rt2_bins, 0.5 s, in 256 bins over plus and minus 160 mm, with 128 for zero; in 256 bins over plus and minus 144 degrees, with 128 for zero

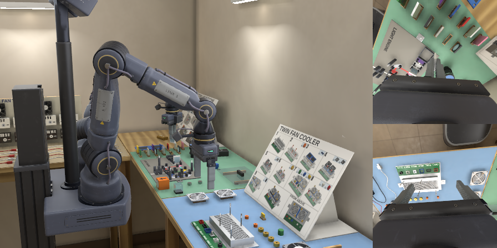R 360 -369 161, 0 0 -100, 0 100 0, 110. L 478 402 107, 0 1 -100, 83 56 1, 4. Base. Camera -68 -1518 605, 30 93 -21, 95 -31 0

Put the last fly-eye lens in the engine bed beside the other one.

0 128 128 128 128 128 128 0 120 75 128 128 128 161 255 128 128 128
